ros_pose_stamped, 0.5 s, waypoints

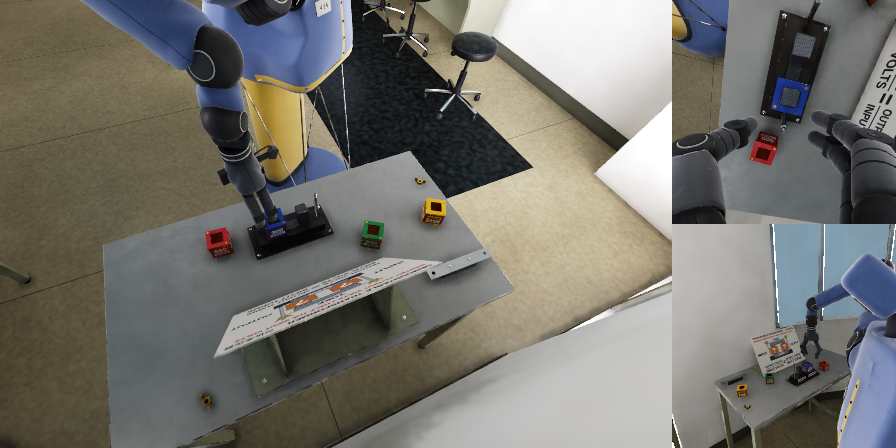R 348 -693 155, 2 1 -100, 90 -44 1, 67, tips 0 -46 176, 15 44 178, -15 44 178. Base. Camera 727 -991 783, -25 48 -84, 86 50 3
pose: {position: {x: 0.3480, y: -0.6933, z: 0.1551}, orientation: {x: 0.848, y: 0.529, z: 0.012, w: 0.001}}
gripper: {position: 0.0674}
thumb: {thumb_x: 0.0000, thumb_y: -0.0457, thumb_z: 0.1763}
index: {index_x: 0.0152, index_y: 0.0442, index_z: 0.1780}
middle: {middle_x: -0.0152, middle_y: 0.0442, middle_z: 0.1781}
base: {forward: 0.0000, left: 0.0000, turn_left: 0.000}

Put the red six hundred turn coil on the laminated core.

pose: {position: {x: 0.2981, y: -0.7419, z: 0.1769}, orientation: {x: 0.663, y: 0.749, z: 0.011, w: 0.000}}
gripper: {position: 0.0678}
thumb: {thumb_x: 0.0000, thumb_y: -0.0460, thumb_z: 0.1763}
index: {index_x: 0.0152, index_y: 0.0445, index_z: 0.1781}
middle: {middle_x: -0.0152, middle_y: 0.0446, middle_z: 0.1781}
base: {forward: 0.0000, left: -0.0001, turn_left: 0.000}
